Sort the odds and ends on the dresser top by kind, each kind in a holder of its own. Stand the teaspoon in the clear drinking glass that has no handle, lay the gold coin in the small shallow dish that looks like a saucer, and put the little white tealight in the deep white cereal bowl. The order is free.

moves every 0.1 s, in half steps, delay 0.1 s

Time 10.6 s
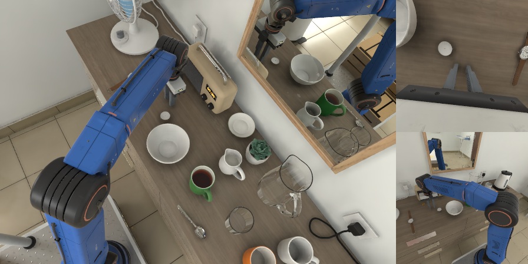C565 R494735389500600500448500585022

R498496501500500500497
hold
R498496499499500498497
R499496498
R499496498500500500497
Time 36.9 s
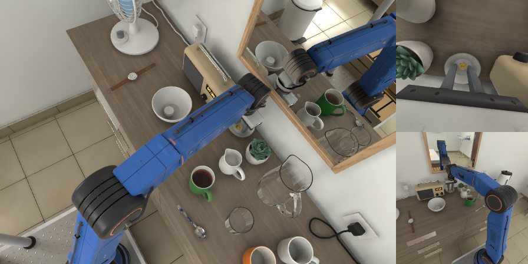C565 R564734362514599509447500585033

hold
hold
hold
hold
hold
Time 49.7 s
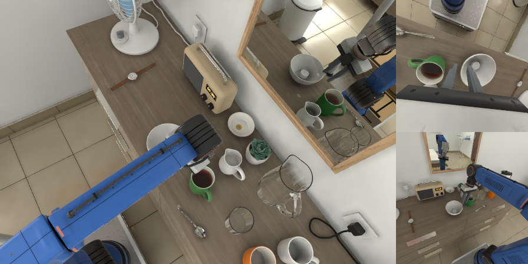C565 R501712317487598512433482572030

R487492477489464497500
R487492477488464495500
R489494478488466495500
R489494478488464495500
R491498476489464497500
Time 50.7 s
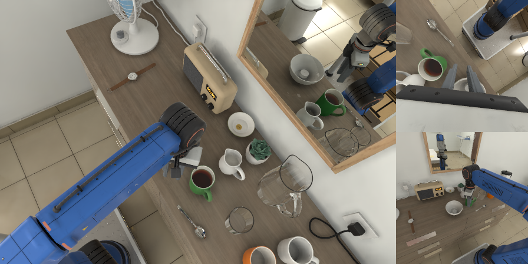C565 R497711304494599486402497521030

R499510469488466495500
R501510468488464495500
R502510466488464495500
R504512465489464497500
R507516467488466495500
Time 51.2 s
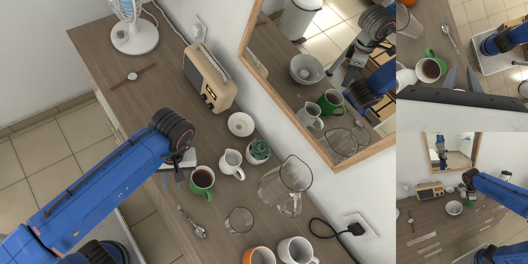C565 R498715296504597476401501489030

R510516470490466495500
R512516469490464495500
R516520470488464495500
R520528469488464495500
R522536470488466495500
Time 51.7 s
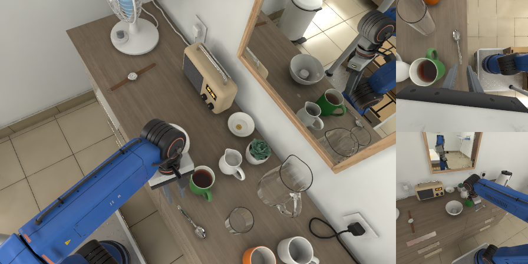C565 R502720288516594470409502459030

R522540470491468497500
R521538473493472496500
R516530476493476496500
R512520484495484497500
R508514491498490499500
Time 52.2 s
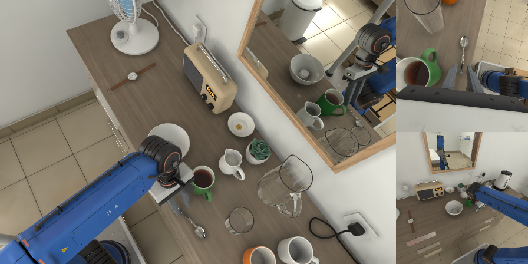C565 R507730281526591468422500438030

hold
R499498498499498498500
R498496501
hold
hold
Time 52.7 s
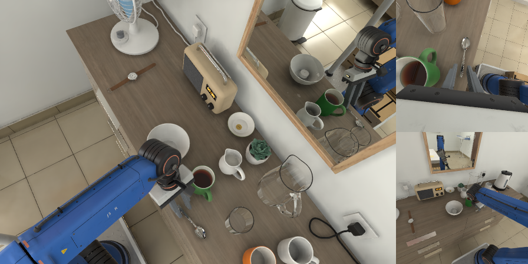C565 R508731280528591468424500435030

R498498499500500500495
R498500499
R499504498
R499506498
R499508496
R501508496500500500495
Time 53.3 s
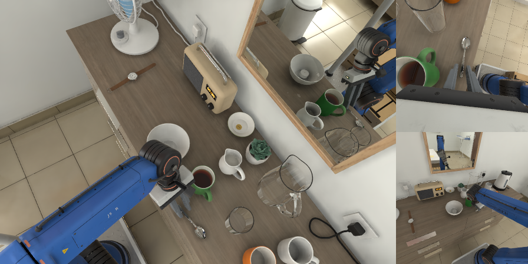C565 R508733280527591468424500435025

R501506496
R499504498
R499502498
R499502498
hold
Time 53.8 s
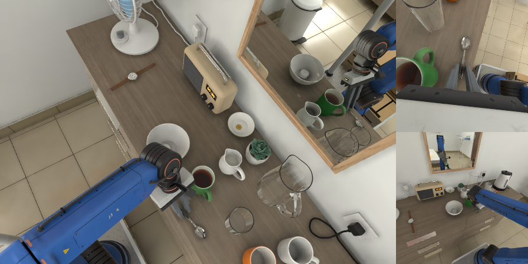C565 R509735279527591468424500435020

hold
R498496501500500500495
hold
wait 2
R498498499500500500495
hold
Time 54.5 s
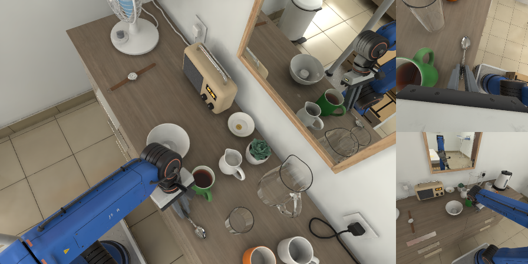C565 R509735279527591468424500435009

R498496501499500498497
hold
hold
hold
R498494499
R498490499
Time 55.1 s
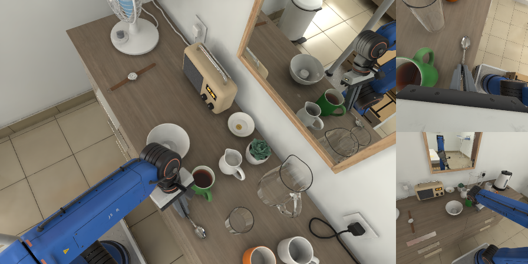C565 R509735279528591468424500435007

R498486501
R498482501
R498478501
R498476501
R500478500
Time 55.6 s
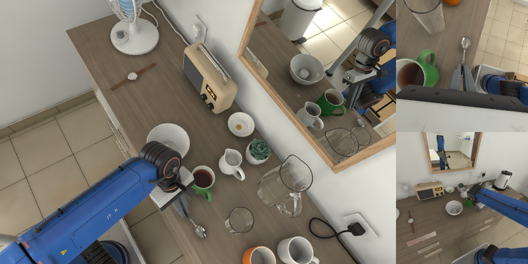C565 R509732279528591468424501435007

R500482500
R499486498
R499490498
hold
hold
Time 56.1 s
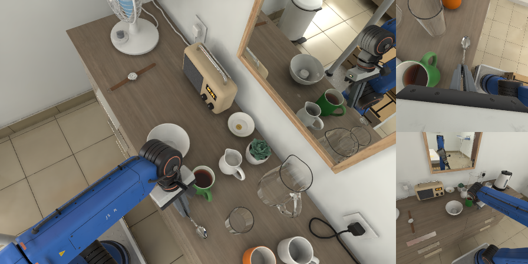C565 R509729279528591468424500435007

hold
R498488501502502501500
R499476502507504504500
R499462502512506507500
R501452502517506508500
R504444501521510508500
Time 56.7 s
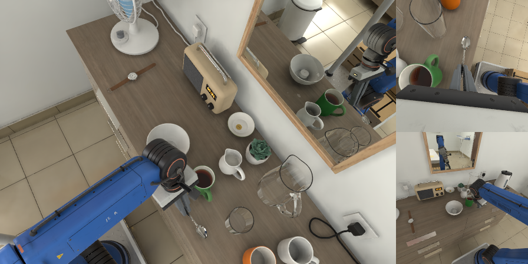C565 R509724279524593473422502438007

R507438502524512510500
R509440502524512510500
R509444502524512512500
R513448502526512511500
R517450501526512511500
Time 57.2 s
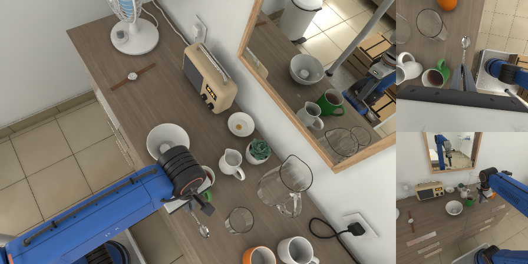C565 R511710280513599492416506447007

R520450498524512510500
R523452499524512512500
R525454499524512512500
R529456500526512511500
R530458497526512509500
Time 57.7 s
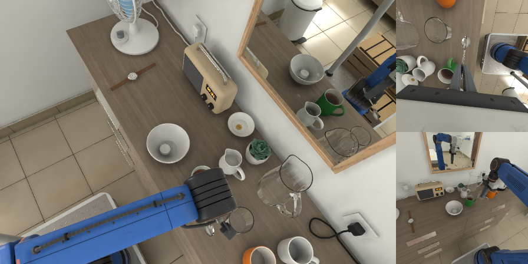C565 R518699280503599513410508458007

R535464498524510512500
R535470498524512512500
R537474499524512512500
R539476499526512511500
R544482500526512511500
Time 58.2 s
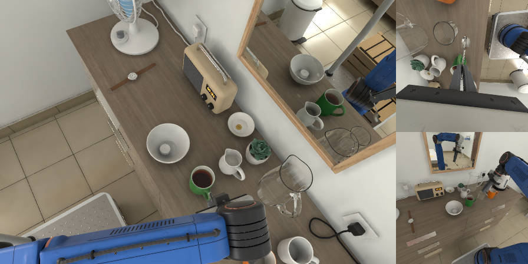C565 R526692279496594533406508468007

R551482502526512511500
R555482502524512512500
R559486503524512512500
R559488503524510510500
R553490503521510508500
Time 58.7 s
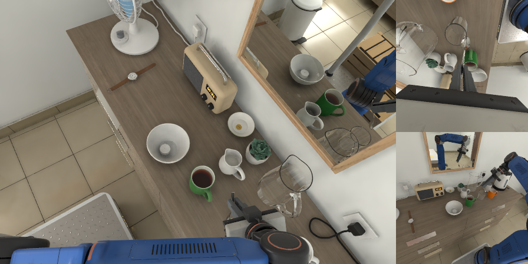C565 R541688279491583555402503480007

R543490504516508506500
R528492504512506505500
R518494503507504502500
R506494500504502501500
hold
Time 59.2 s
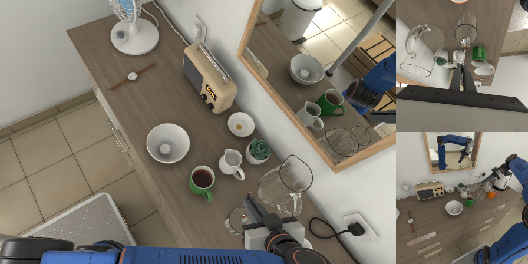C565 R550687280491576565401500486007

hold
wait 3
R498502501
R498508501
R498516501
R498522501
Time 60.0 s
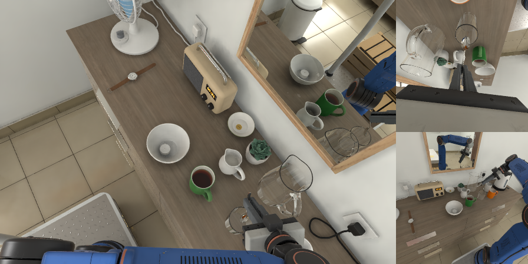C565 R550688280491575565401500486007

R498530501
R497534503
R496536501
R498536501
R498538501
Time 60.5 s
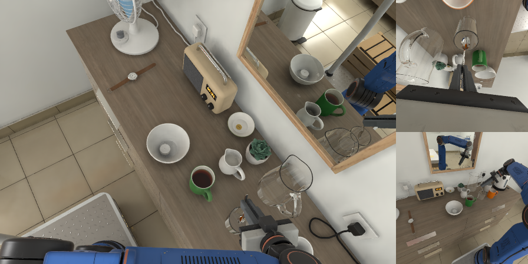C565 R550696280491575565401500486007

R496536501
R496534501
R498532501
R499528502
R497522505
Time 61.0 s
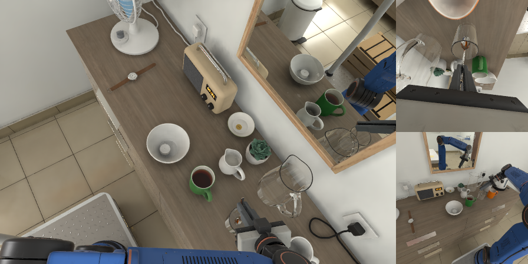C565 R550706280491575565401500486007

R497514503
R499506502
R498500501
hold
hold
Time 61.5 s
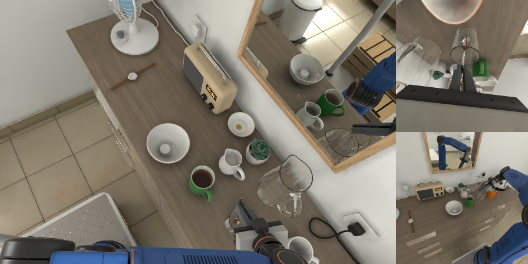C565 R550710281491575565401500486007

hold
R498496501500500500514
hold
hold
hold
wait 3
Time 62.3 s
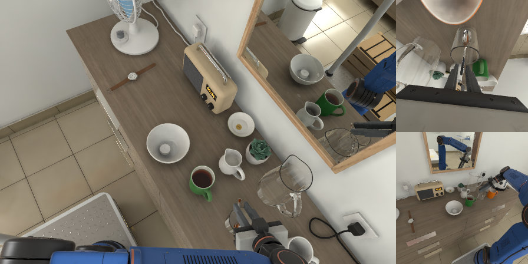C565 R550710281491575565401500486021

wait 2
R498494499
R498490494
R499484490
R499482488
R499480488
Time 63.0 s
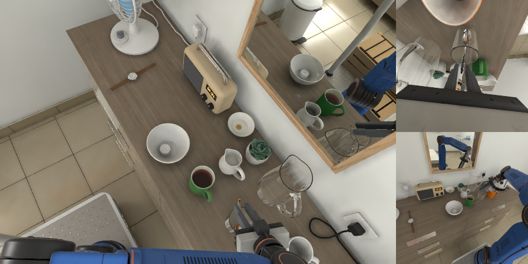C565 R551709279491575565401500486021

R499480488
R499482488
R500486492
R500490494
hold
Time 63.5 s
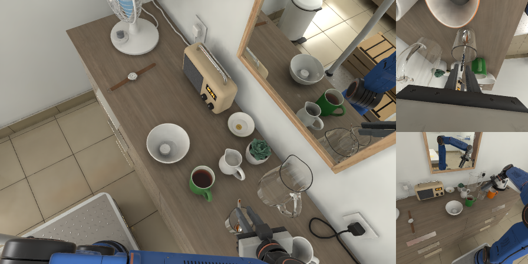C565 R551705277491575565401500486021

hold
hold
R496486495498500499509
R495476485498500499530
R492462473496500499500
R490452465491500498540
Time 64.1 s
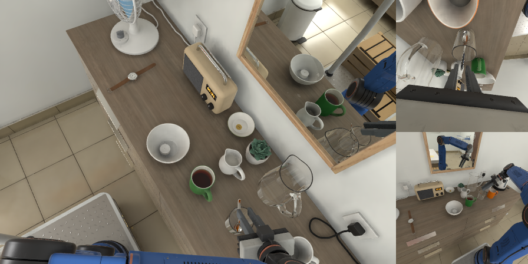C565 R551704275491576564401500486021

R478440461487500498540
R469434459485500498540
R461434459483500499540
R459440462483500499529
R459448468485498498500
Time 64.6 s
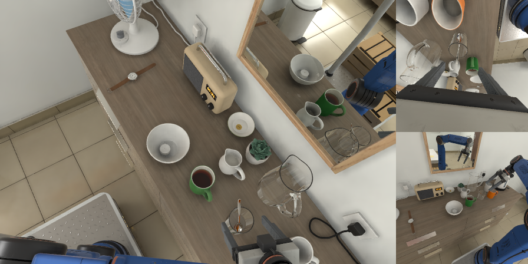C565 R546690265492582556401500486103

R465458475487500498506
R474470483489500499500
R481480487494500500500
R490488495
hold
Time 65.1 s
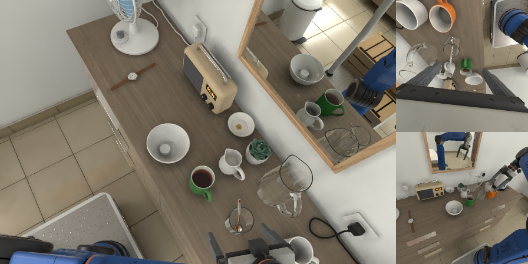C565 R538681259493588547401500486128

R496496501
hold
hold
hold
hold
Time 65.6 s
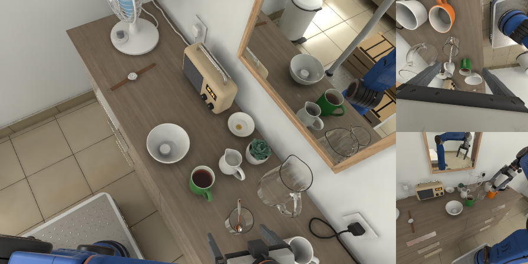C565 R538680259493588547401500486128

hold
hold
hold
hold
hold
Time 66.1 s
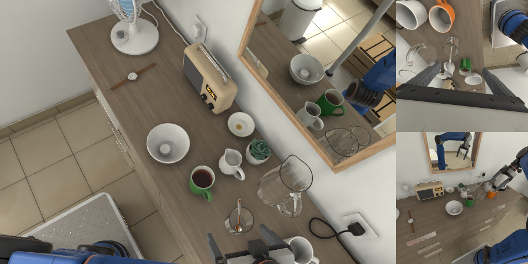C565 R538680259493588547401500486128

done
